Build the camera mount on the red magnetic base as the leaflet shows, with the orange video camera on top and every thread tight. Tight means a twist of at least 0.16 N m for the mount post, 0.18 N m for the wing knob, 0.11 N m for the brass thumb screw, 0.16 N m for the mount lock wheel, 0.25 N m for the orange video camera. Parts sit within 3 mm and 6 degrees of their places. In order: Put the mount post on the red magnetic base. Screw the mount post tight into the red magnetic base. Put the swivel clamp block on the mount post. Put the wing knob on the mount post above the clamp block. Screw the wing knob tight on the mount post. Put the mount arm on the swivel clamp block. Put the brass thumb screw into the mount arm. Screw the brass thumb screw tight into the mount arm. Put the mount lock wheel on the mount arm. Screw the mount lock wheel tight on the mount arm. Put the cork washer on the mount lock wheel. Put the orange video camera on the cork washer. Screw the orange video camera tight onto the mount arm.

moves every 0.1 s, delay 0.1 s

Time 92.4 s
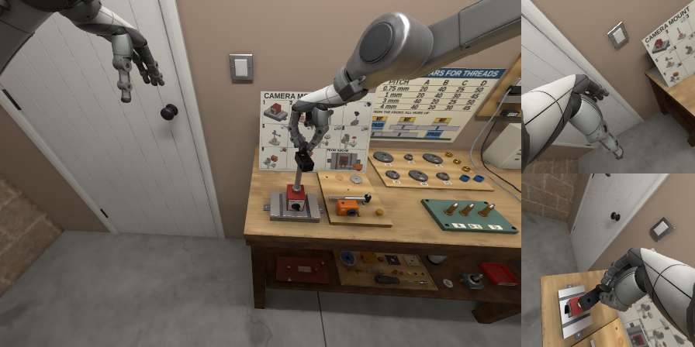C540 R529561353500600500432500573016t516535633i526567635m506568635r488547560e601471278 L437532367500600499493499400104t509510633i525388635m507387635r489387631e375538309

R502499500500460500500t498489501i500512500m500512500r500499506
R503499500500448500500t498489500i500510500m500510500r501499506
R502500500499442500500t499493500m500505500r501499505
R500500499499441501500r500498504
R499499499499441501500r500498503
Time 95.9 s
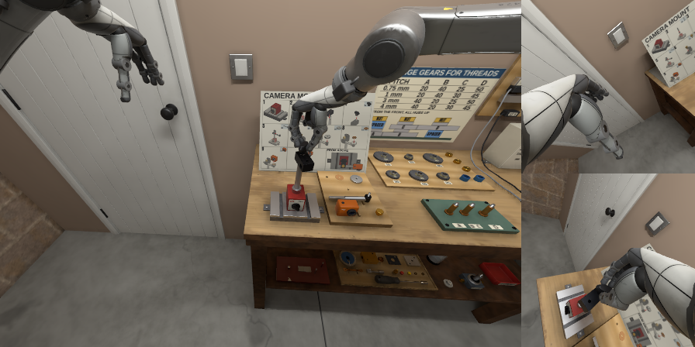C540 R529561353500600500439500579014t516536634i526565635m507568635r489544571e621502292 L437532367500600499493499400104t509510633i525388635m507387635r489387631e375538309

R501500498500517500500t503528488i497487495m499485493r500500497e489483498
R500500498500531500500t502526489r500500497
R499500498500544499500t502525490r500500497
R499500498500553499500t502524490m500486494r500501497
R499500499500558499500t502523490i499488495m500487494r500501497e442466513
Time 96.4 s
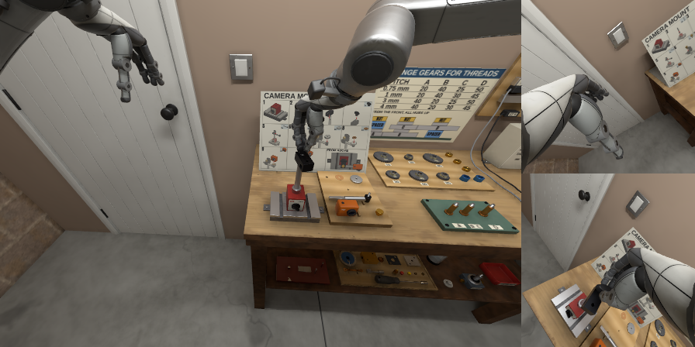C540 R529561353499600500476500597012t516537634i525564635m506566635r489544566e613492292 L437532367500600499493499400104t509510633i525388635m507387635r489387631e375538309

R499500499500559499500t501522491r500501497
R499500499500559499500t501522491i498490496m499488495r500501497e436482517
R499500499500560499500t502523491
R499500499500560498500t502524491r500501498
R500500500500559499500t502525490i499489496m499488495r500501499
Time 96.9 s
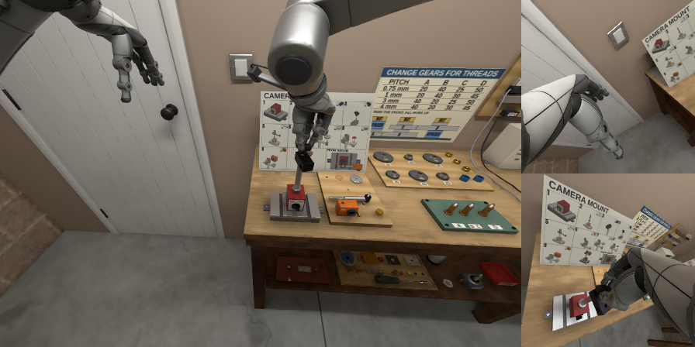C540 R530561353499600500574501567012t516536633i525563635m507566635r489545561e584480299 L437532367500600499493499400104t509510633i525388635m507387635r489387631e375538309

R500500500500559499500t502525490e461513520
R501500500500559500500t502525490
R501500501500559500500t502525490i498490496
R502500501499559500500t501524490e489523518
R502500500499559501500t501524491
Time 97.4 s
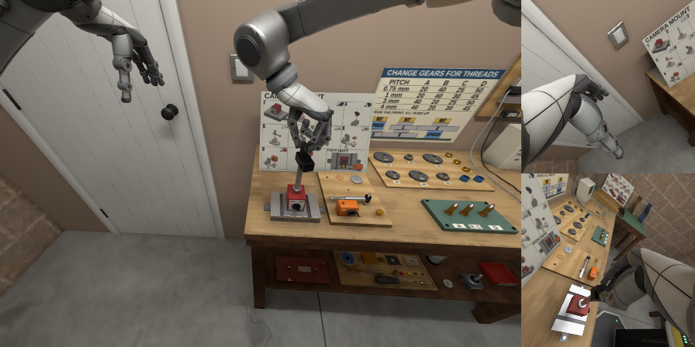C540 R530561352500600501594500465011t516537633i526563635m506566635r489546560e567486309 L437532367500600499493499400104t509510633i525388635m507387635r489387631e376538309

R502501500500559501500t501524491
R503501500500560501500t501523491e517515509
R503500500500559501500t501523491
R503501500500559501500t501523491i498491497
R503501500500560502500t501523491e545507493
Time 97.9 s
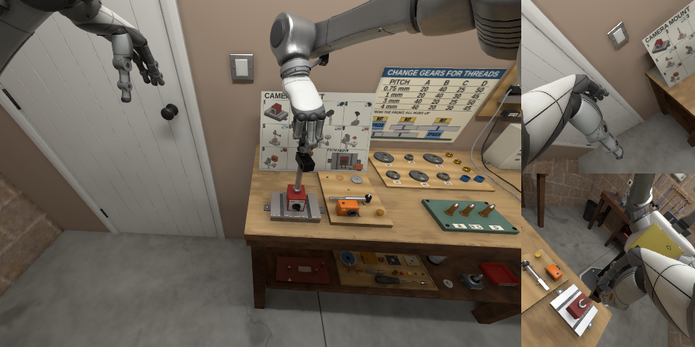C540 R529561352501600500512500401011t516537633i526563634m506566635r489546560e573493313 L437532367500600499493499400104t509510633i525388635m507387635r489387631e376538309

R503501499501560502500t501523491e554508489
R503501499500560502500t501523491
R503501499500560502500t501523491
R503501498501559501500t500522491i499490496e547494469
R503501498501560501500t500522491e543495467
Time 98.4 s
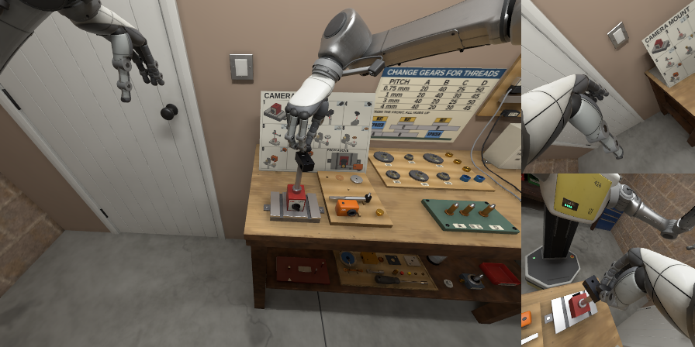C540 R529561353501600500417501444011t516537633i525563635m506566635r489546560e598492303 L437532367500600499493499400104t509510633i525388635m507387635r489387631e375538309

R503501498501560502500t500523491e533491466
R503501498501559502500t500523491e521485468
R501501497501556501500t500517494i498493497m500491496
R500501497501548501500t500505499i499498499m500497499
R500500498501537501500t500499500i500501500m499500500
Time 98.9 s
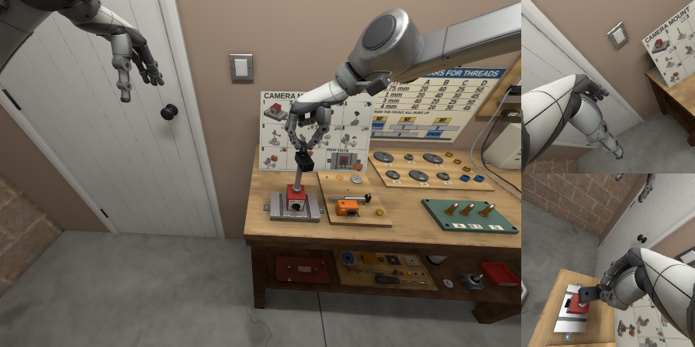C540 R529561354501600499412501547011t516538633i526564634m507566635r489546560e609482285 L437532367500600499493499400104t509510633i525388635m507387635r489387631e375538309

R501500498501520500500m500501500
Rt500499500
Ri500501500
R501501499500495500500t500497500i500503500m500502500
R500501499500484500500t499492500i500509501m500507500r500499504e524526517
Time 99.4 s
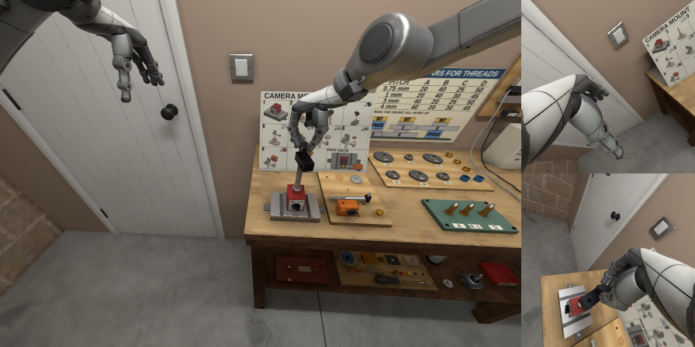C540 R529561353500600500433500574015t516535634i526565634m507568635r489546560e600471278 L437532367500600499493499400104t509510633i525388635m507387635r489387631e375538309

R501500499500471500500t498488500i500512501m500512500r500497506
R503499500500456500500t498488501i500512501m500512500r500497507
R503499500500446500500t499491500i500509500r500499506
R502499500499442501500t499495500r500500505
R500499499499441501500e482535543
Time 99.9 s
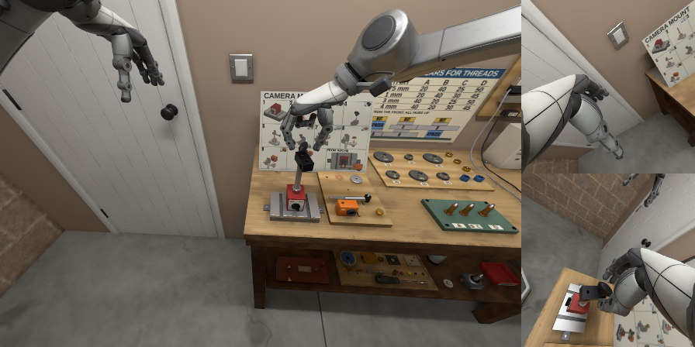C540 R529561353502600501402501521044t514521634i526580636m507582635r489543568e613491291 L437532367500600499493499400104t509510633i525388635m507387635r489387631e375538309

R499499499499440501500
R498499499499440500500
R499500499499440499500
R499500499499440499500e447512532
R499499499499441499500
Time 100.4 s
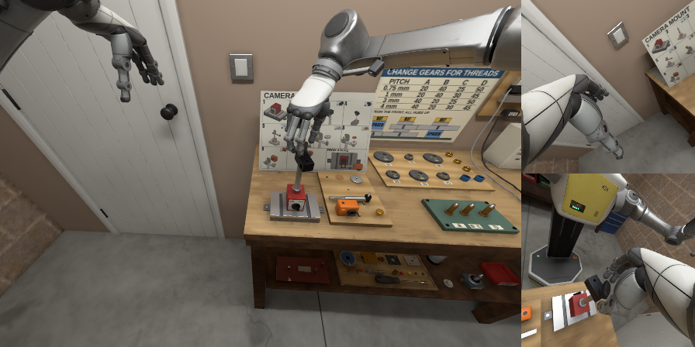C540 R529561353500600501437501422047t513519634i526583635m506583635r489543571e599504311 L437532367500600499493499400104t509510633i525388635m507387635r489387631e375538309

R499499499500441499500
R499499499500441498500e451489507
R499499498500440498500e448468494
R499497497501440498500e455461486
R500497497501441499500e469467483
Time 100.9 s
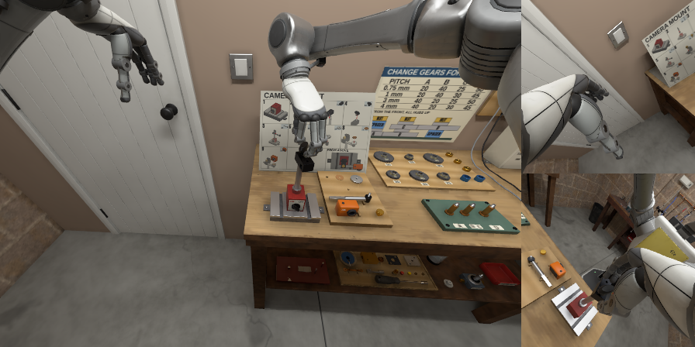C540 R529562352499600500540501408047t513519634i526583635m506583635r489543571e575499316 L437532367500600499493499400104t509510633i525388635m507387635r489387631e375538308

R501498499501441499500e478468480
R502499500501440499500e490471479
R502498499501440499500
R501498498501441499500
R500498498501441499500e528486483
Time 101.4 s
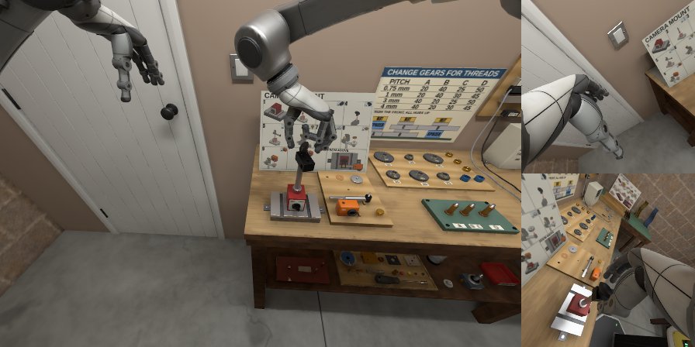C540 R530561353499600500600501493047t513519634i526583635m506583635r489543571e569483306 L437532367500600499493499400104t509510633i525388635m507387635r489387631e376538309

R500498498500440499500
R500498498500440500500
R501499498501440501500
R502499498501440501500
R502499498500441501500t500503500i500498500m500498500
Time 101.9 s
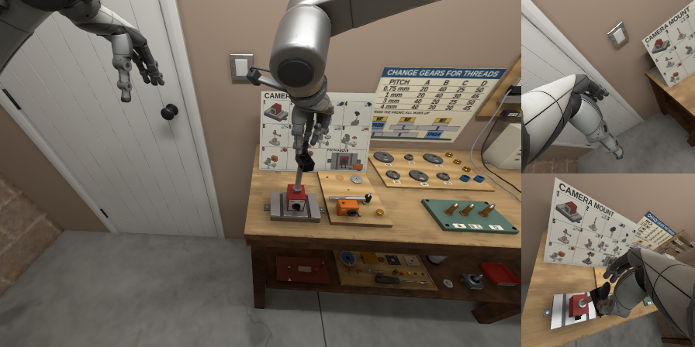C540 R530561353500600500552500586047t513519634i526583635m506583635r489543571e591481297 L437532367501600499493499400104t509510633i525388635m507387635r489387631e376538309

R501499498500442501500t501506500i500494500m500494500e557532489
R501499498501444501500t501509500i500491500m500491500
R501498499501452502500t502511500i500490500m500490500
R502498500501463502500t502510500i499490500m500489500
R501499500500478502500t501509500i499489500m500489500
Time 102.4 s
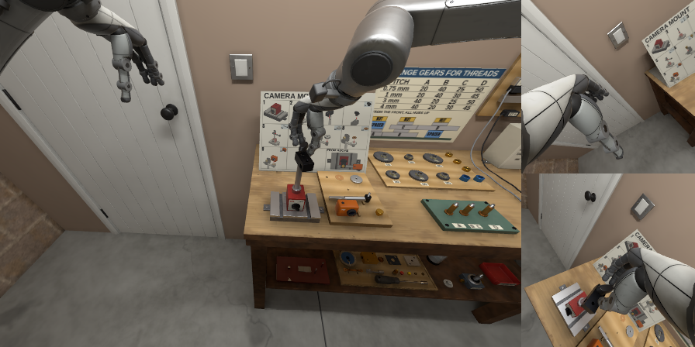C540 R529561353502600500455501589029t515528634i526574635m507574636r489543571e617497292 L437532367500600499493499400104t509510633i525388635m507387635r489387631e375538309

Rt500502501i500495500m500499500
Rt500502500i500496500
Rt500505498i500497499m500495498
Rt501516494i498491497m500488496r500500498
Rt503526489i497486494m499483493r500500497
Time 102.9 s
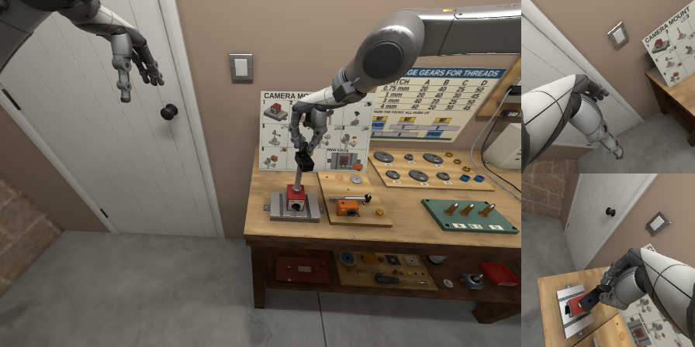C540 R529561353500600500438500579016t516535634i526565636m507569636r489543571e621502292 L437532367500600499493499400104t509510633i525388635m507387635r489387631e375538309

R500499498500508500500t503527489i497485494m499483492r500500497
R500499498500521500500t502527489i498485494m499483493r500500497e486479498
R500499498500536500500t502526489r500500497
R500499498500548500500t502526489r500500497
R499499499500555499500t502525490r500501497
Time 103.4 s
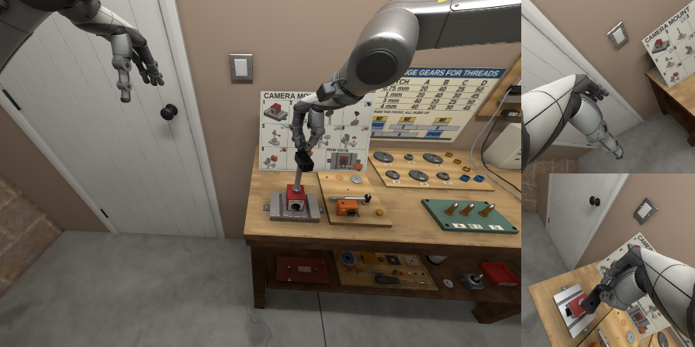C540 R529561353499600499463500593012t516537633i526564635m506567636r489544566e616495292 L437532367500600499493499400104t509510633i525388635m507387635r489387631e375538309

R499499499501558499500t502524491i497486495m500484493r500501497e439468514
R499499499501559499500t502524491i497487495m500485493r500501497
R500499499500560499500t501523492i498488496m500486494e436484517
R500500500500560498500t501521492i498489496m499487494r500501498
R500500500500560498500t501520492i498490496m499488494
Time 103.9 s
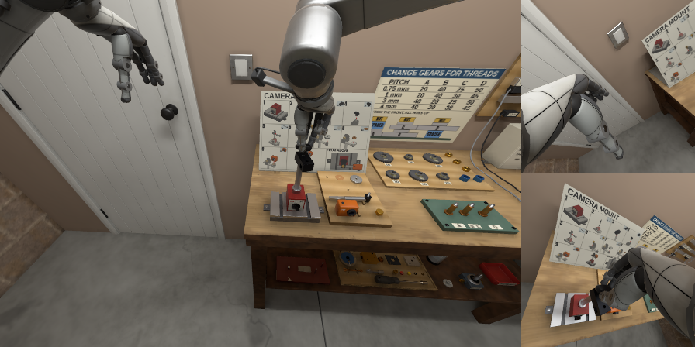C540 R530561353498600500563501578012t516536634i525563635m507566636r489545562e588480298 L437532367500600499493499400104t509510633i525388635m507387635r489387631e375538309

R500500500500559499500t501519493i498492497m499489495r500502499e455510520
R500500500500559499500t501519493
R500500500500559499500t501523492i499490497m499488495
R501500500500560500500t501523491i499490496e483522520
R501500501500560501500t501523491m500487494
